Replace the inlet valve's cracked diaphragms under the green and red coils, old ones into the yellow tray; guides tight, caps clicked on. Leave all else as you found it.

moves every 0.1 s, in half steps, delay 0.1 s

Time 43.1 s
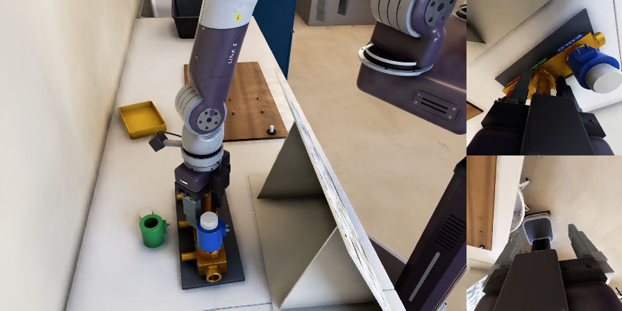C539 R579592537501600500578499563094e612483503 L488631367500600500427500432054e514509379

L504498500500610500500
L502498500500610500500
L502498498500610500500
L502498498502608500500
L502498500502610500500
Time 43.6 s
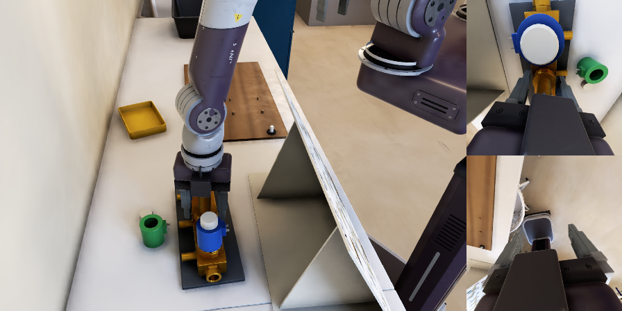C539 R579592537501600500578499563094e612483503 L488631367500600500403500524054e514509379

L502498500500610500500
L502498500500610500500
L502496500500610500500
L502498500500610502500
L504498500500608502500
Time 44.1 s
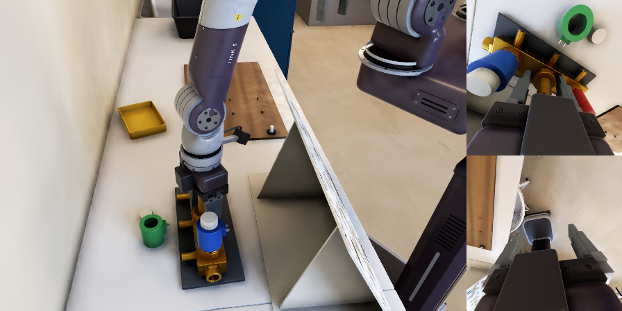C539 R579592537501600500578499563094e612483503 L488631367500600500468500595054e514509379

L504498498500608500500
L502496498500610500500
L502498500500610500500
L502498500500610500500
L502498500500610500500
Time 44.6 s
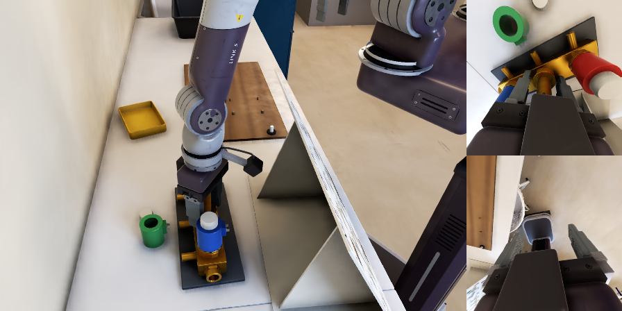C539 R579592537501600500578499563094e612483503 L488631367500600500562500578054e514509379

L502498498500610502500
L502498500500608502500
L502496500500602500500
L502496500500594500500
L502498498500570502500
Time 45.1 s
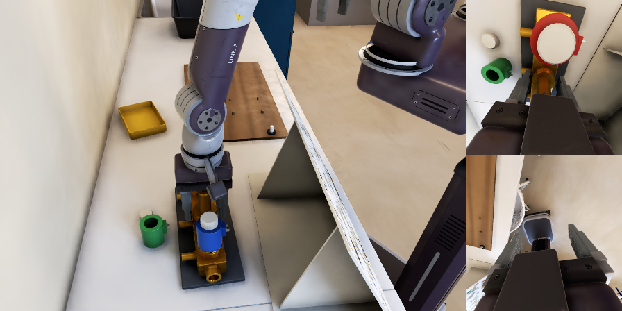C539 R579592537501600500578499563094e612483503 L488631367500600500600500496054e514509379

L502498498500544502480
hold
L502498500500498500500
L504498500500470500500
L504498500500442500500
